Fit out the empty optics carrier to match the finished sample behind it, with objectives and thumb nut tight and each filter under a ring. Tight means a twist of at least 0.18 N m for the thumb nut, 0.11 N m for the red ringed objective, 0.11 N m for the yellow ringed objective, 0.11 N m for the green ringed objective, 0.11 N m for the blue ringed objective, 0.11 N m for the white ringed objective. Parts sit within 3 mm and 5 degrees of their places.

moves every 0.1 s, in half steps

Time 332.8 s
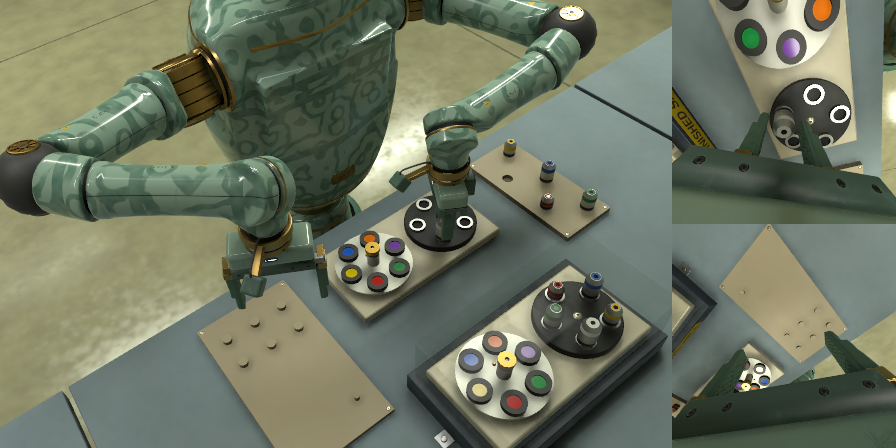C547 R466683385499600500401499487108e395626394 L529708438501600504490496599042e585648486

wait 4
L500500500
hold
hold
L500498500500500500493
hold
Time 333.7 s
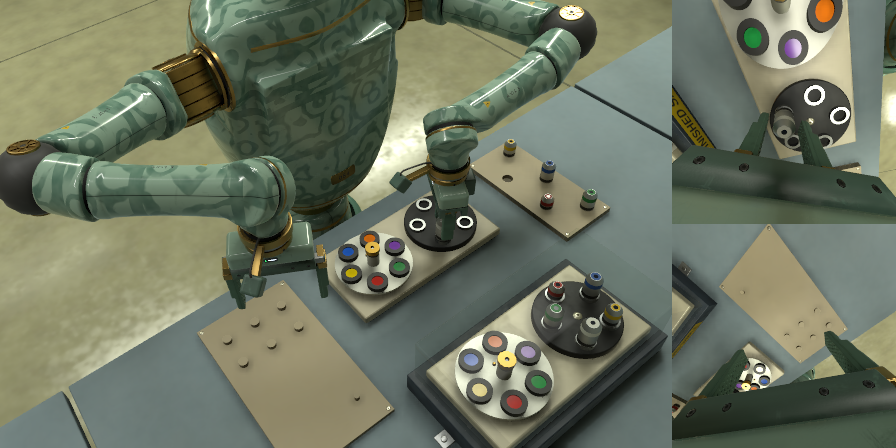C547 R466683385499600500401499487108e395626394 L529708438500600504490496599035e585648486

L499498502500500500493
hold
L500500500500500500493
hold
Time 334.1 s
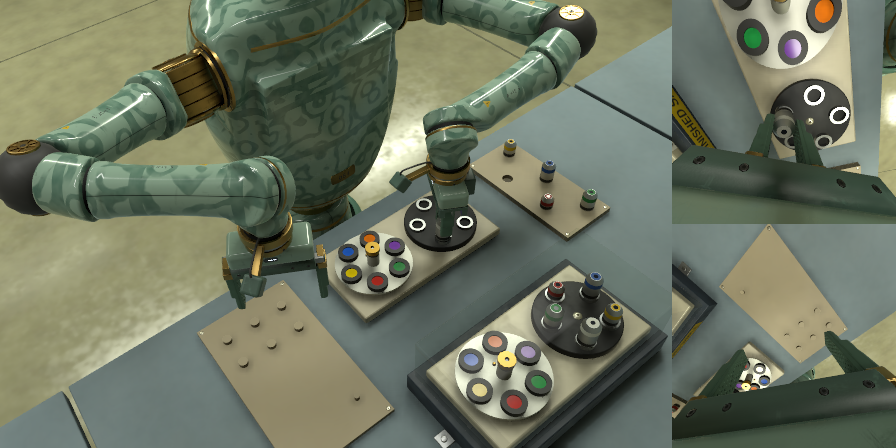C547 R466683385499600500401499487108e395626394 L529708438500600504490496599027e585647486

L500500500500500500493
L500500500500500500504
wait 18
L499500502500514500500
L499500502500546500500
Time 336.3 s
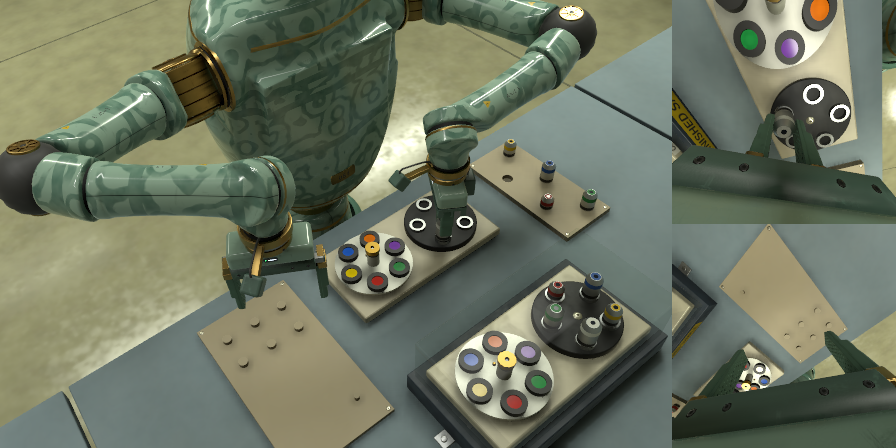C547 R466683385499600500401499487108e395626394 L529708438501600504498496600027e585648486

L499500502500570500500
L501500503500578500500
L501500503500580500500
L500500500500580500500
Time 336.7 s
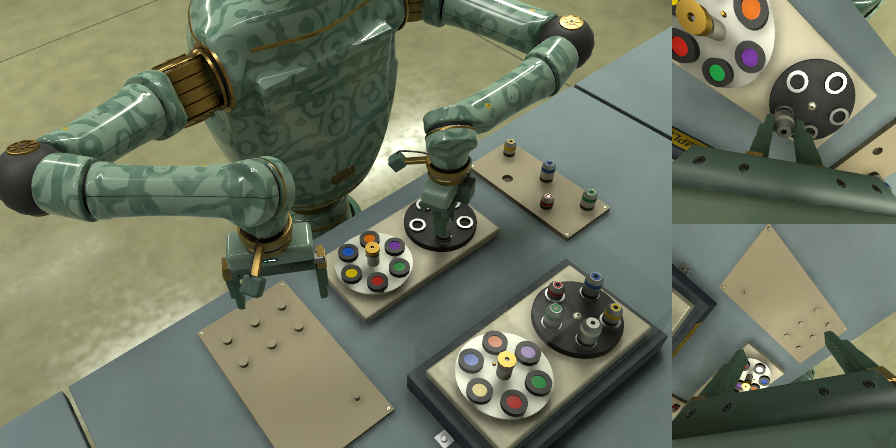C547 R466683385499600500401499487108e395626394 L529708440503600503555496584027e585652487

L500498500500578500500
L500498500500578500500
L500498500500578500500
L502498501500578500500
